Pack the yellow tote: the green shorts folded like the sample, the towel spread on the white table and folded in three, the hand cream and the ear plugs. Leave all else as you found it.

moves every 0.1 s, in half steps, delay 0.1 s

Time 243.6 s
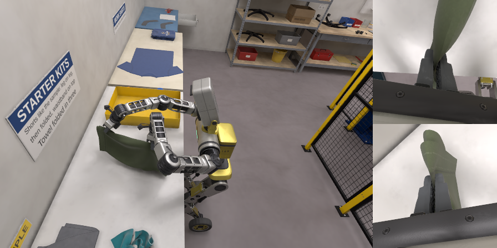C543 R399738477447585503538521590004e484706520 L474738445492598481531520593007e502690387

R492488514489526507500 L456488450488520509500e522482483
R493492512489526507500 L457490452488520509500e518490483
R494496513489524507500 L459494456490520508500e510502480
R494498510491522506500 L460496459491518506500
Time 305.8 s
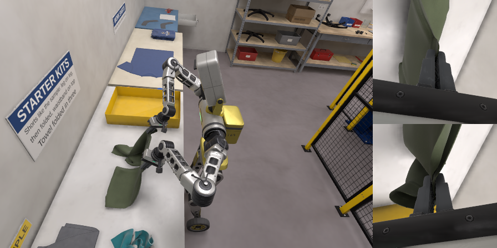C543 R466732474445584499429453447005e493649536 L466732408445584499416445499003e535677348

hold
R497500501 L498500499
L497500498 B499500500
R496500500 L494500499 B497500500
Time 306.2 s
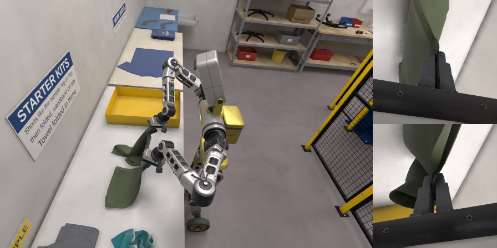C543 R465732474445584499429453447005e493649536 L466732408445584499416445499003e535677348

R493498500 L494498499 B496500500
R493498500 L493498500 B496500500
R490500501 L489500498 B495500500
R486500501 L487500499 B494500500
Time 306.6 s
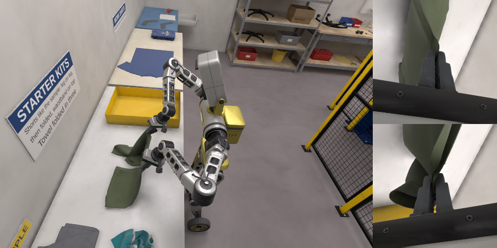C543 R465732474445584499429453447005e495650537 L466732408446584499416446499003e536677349

R486498501 L487498499 B493500500
R486498501 L484498500 B492500500
R483500501 L481500500 B490500500
R480500502 L479500499 B490500500
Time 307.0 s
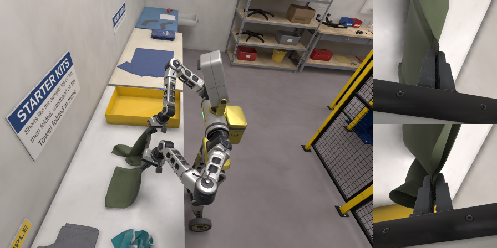C543 R465732474445584499429453447005e498651537 L466732408445584499416445499003e537676350

R478500501 L480500497 B489500500
R477498500 L478500498 B489500500
R477500500 L475500499 B488500500
R474498500 L475498499 B487500500
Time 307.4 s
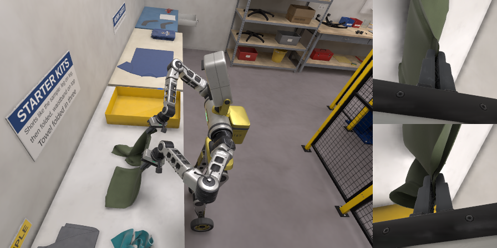C543 R465732474445584499429453447005e502652538 L466732408446584499416446499003e539675352

R471500501e499502497 L472498499e484488511 B486500500
R471500501 L472500499 B486500500
R471498501 L471500498 B485500500
R469498500 L469500497 B484500500
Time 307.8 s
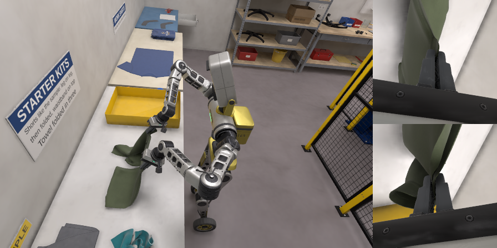C543 R465732474445584499429453447005e507653538 L466732408446584499416446499003e542674354

R469498500 L469498497 B484500500
R468500499 L468498499 B484500500
R465500500 L466500498 B484500500
R467500501 L466500498 B483500500
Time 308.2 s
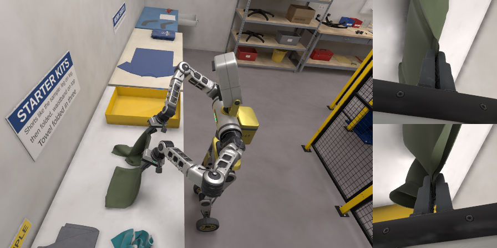C543 R465732474445584499429453447005e513656537 L466732408446584499416446499003e545673357

R467498501 L468498499 B483500500
R467498501 L466498498 B483500500
R465498500 L466500498 B483500500
R463500499 L464500497 B482500500
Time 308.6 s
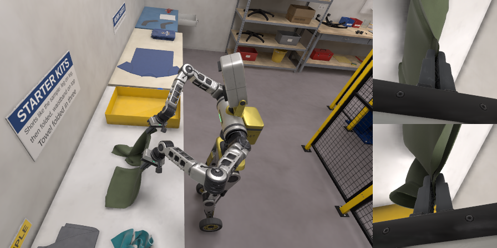C543 R465732474445584499429453447005e519658537 L466732408446584499416446499003e548673360

R466500498 L464500497e480492518 B482500500
R468498499 L466500498 B482500500
R465498500501500503500 L465498500 B483500500
R465498500 L466500498 B483500500
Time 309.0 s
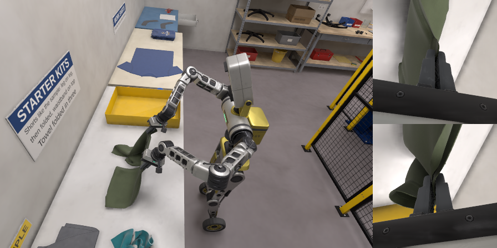C543 R465732474445584499429453447005e525661535 L466732408446584499416446499003e551672364

R465498500e497508486 L466498498 B483500500
R465498500e497508486 L466498498 B483500500
R467498501 L468500499 B484500500
R468500499 L468500499 B484500500
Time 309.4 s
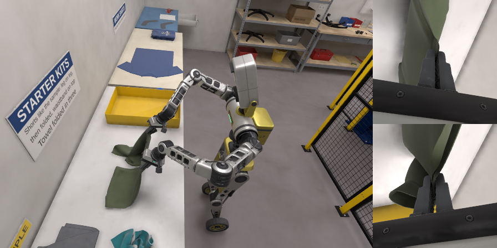C543 R465732474445583499430453447005e531663533 L466732408446584499416446499003e554673368

R469500500 L469500497 B484500500
R469498500 L471498498 B485500500
R472498499 L472498499 B486500500
R472498499 L471500498 B486500500
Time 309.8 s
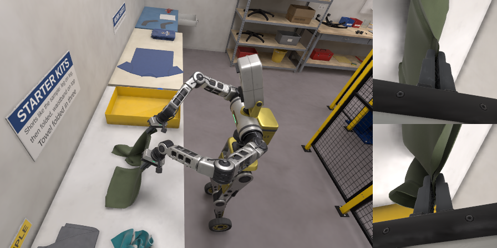C543 R465732474445583499429453447005e536667531 L466732408446584499416446499003e557674372

R472498499 L473500498 B487500500
R475498499 L476498497 B488500500
R477498500 L478498498 B488500500
R478500501 L478500498 B489500500
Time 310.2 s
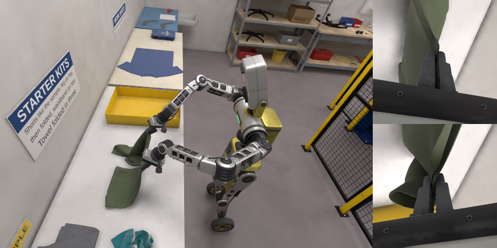C543 R465732474445583499429453447005e541670528 L466732408446584499416446499003e559675375

R480498502 L479500499 B490500500
R481498500 L481500500 B491500500
R481500500 L482500498 B491500500
R484498500 L485498498 B492500500
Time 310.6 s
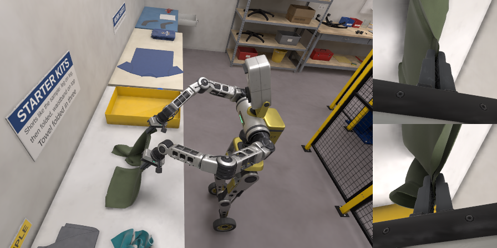C543 R465732474445583499429453447005e544673526 L466732408446584499416446499003e561676378

R488496500 L488500497 B493500500
R490498501 L489500498 B495500500
R490500501 L491500499 B496500500
R492500502 L491498499 B496500500
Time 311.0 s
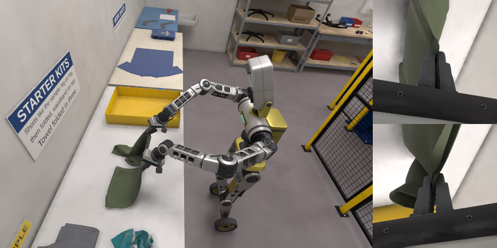C543 R465732474445583499430453447005e546674524 L466732408446584499416446499003e562677380

R496500500
R497498501 L498498499 B498500500
hold
hold
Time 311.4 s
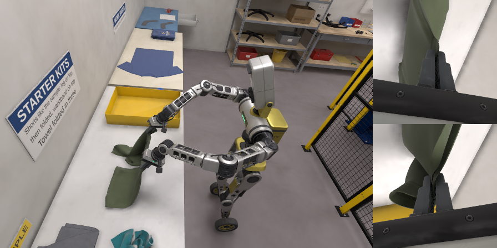C543 R465732474445583499430453447005e547675524 L466732408445584499416445499003e562677381

hold
L500500500
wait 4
R511508497 L511508497
R521518496 L521518496
R528524496499502502500 L527524493501500503500
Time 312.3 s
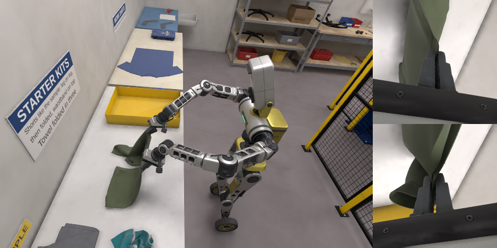C543 R467734473445583499430453447005e547674525 L468734408445584499416445499003e563677379

R529526494 L529526494
R531530495 L532530494
R534532495498502499500 L532532494499500502500
R536532494 L535532493
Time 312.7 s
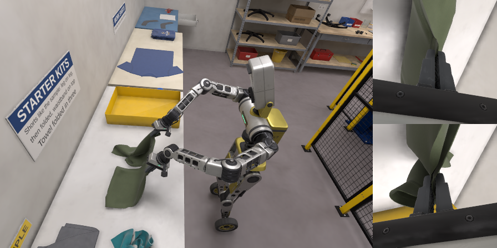C543 R473740473444583499429452448005e547673527 L474740407444583500417444499003e567678373

R537534492 L537534492501500503500
R539536493500502500500 L540536492
R542538493 L541538490
R542540493499502502500 L541540490499500502500
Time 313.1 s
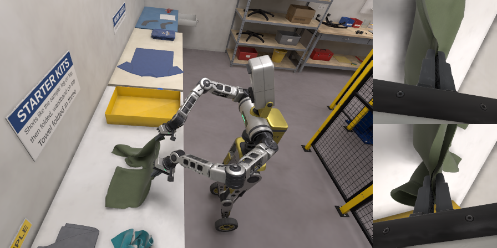C543 R481747471444583499429451450005e547673528 L482747405443582500418443499003e572681368

R543540491e496520507 L543540491
R545542492498502499500e492534509 L543540491501500503500
R545542492e493538512 L544542489
R546542490500502500500e494538506 L544542489499500502500
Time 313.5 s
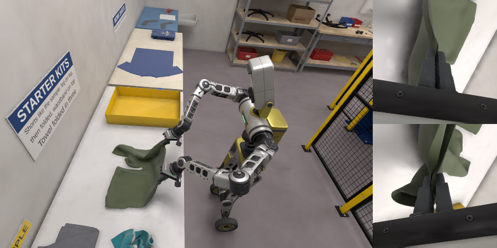C543 R491756469444583499428450451005e546679530 L491756404442581500419442499003e577684363

R546544490499502502500e495546509 L544542489499498502500
R544544489497502501500e495560509 L544542489
R543542491498502499500e497566512 L544542489501500503500e512512491
R543542491498502499500e500562507 L544542489e523518481
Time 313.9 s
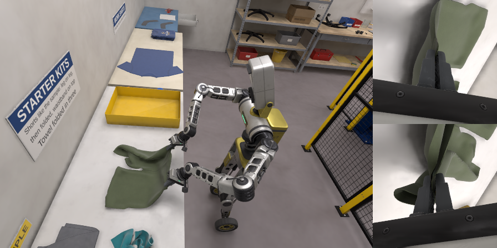C543 R500765467443582499428449453005e545691532 L501765402441581499419441499003e582688359

R543540491e503556499 L544540489
R544540489500502500500e505552496 L542540488499500502500
R541538490498504499500e506544494 L541536490e528528482
R540538492 L540536492e532532482
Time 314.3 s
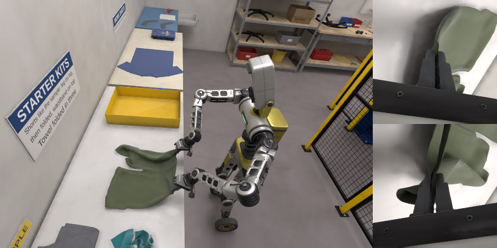C543 R509774465444583499427449455005e546702532 L510774400440580499420440500003e587693355

R540532492497502501500e506536494 L538534491
R540532492497502501500e510546499 L538532491
R536530494497504501500e510544495 L537528492
R532526494e510536495 L535526493
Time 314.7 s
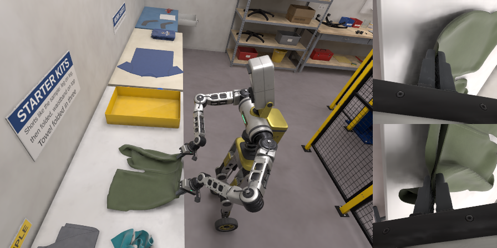C543 R518781464444583499426448457005e548710531 L518781398440580499420440499003e592698353

R532524494500502500500e512540496 L532526494
R530522493498504499500e514544499 L530524493
R526520495e516540500 L527520493e524520491
R515512498e511524502 L516512496e520516494
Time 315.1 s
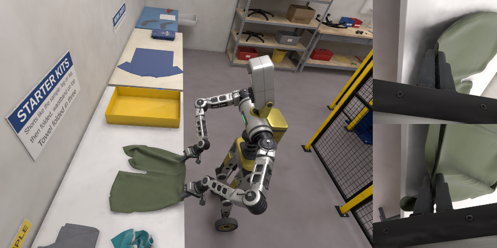C543 R524786462444583499424448460005e551719531 L525786397440580499420440499003e596701352

Re503508502
hold
hold
hold
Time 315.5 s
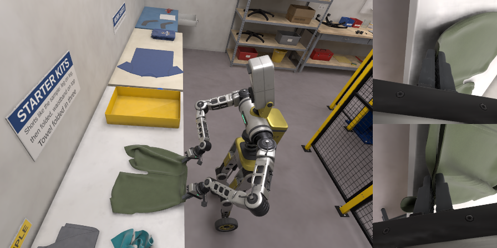C543 R526787462444583499424448460005e551720531 L526787397440580499420440499003e597702352

hold
hold
L501498498
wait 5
R510506499497504493500 L507508500500500493500
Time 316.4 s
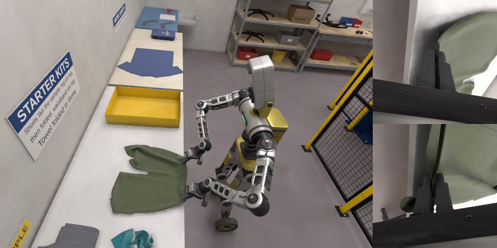C543 R526787462444583499424448460005e551720531 L527787396440580499420440499003e597702351

R519514500494508487500 L516514500500500484500
R521520501493512481500 L522518499501500479500
R521520501493514477500 L523520500501500475500
R521518501493514477500 L523522500501500472500
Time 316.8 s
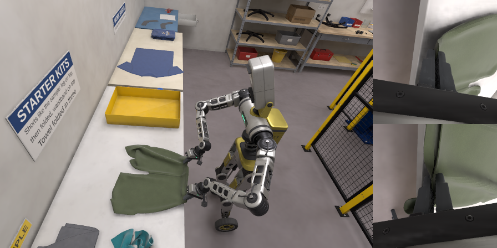C543 R529790462453588499417455467005e553722532 L530790396449586500414449499003e596701352

R518516502493514477500 L522520499498500473500
R513514501495512478500 L519516500499500476500
R507510500496510484500 L514512499499500478500
R505506499499506490500 L507508500
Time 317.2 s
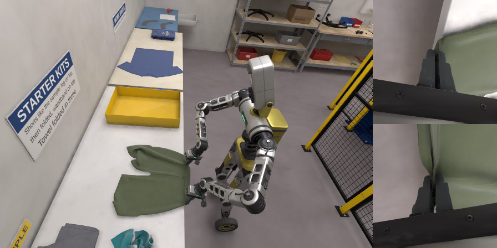C543 R532793462467595499408468477005e554725533 L534794397466594500406466499003e592700354

L503502499500500496500
hold
L500500500
hold
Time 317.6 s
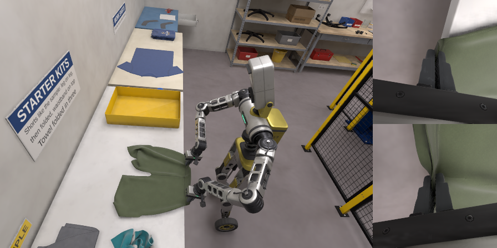C543 R533794462470595500407471479005e554725533 L535795397470595500405470499003e591699354

hold
R499500502500500500540
R499500502500500500540
R500500500500500500540
R501500498500500500516
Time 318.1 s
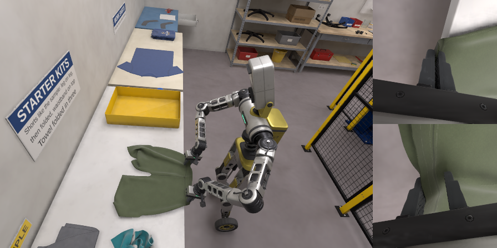C543 R533794462470595500407471479054e554725533 L535795397470595500405470499003e591700354

hold
R500500500
R500498500
R500482500
R500466500
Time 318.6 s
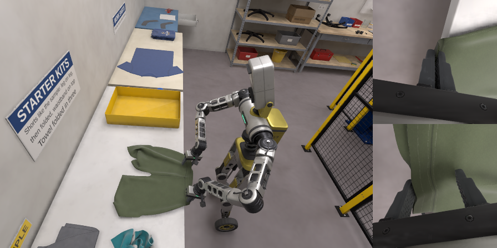C543 R533793462470596500407471479060e554724533 L535795397470595500405470499003e591700354

R498456499
R498452499e495488509
R500452500e499498509
R500452500500500500505e499496506
